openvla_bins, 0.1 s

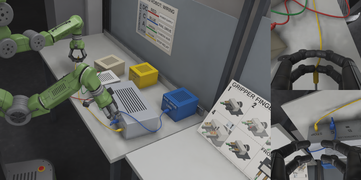R -94 106 1180, 42 66 62, -28 -56 78, 20, tips 18 -18 131, 18 18 131, -18 18 131, -18 -18 131. L -377 -185 1690, -5 91 40, -99 -1 -10, 0, tips 19 4 131, 18 -5 132, -18 -8 129, -18 8 129. Base. Camera 1726, 7 -82 -57

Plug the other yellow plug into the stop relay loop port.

128 128 128 128 128 128 41 128 128 128 128 128 128 128 128 128 128 128 128 128 128 128 128 128 128 0 128 128 128 128 128 128 128 128 128 128 128 128 122 120 132
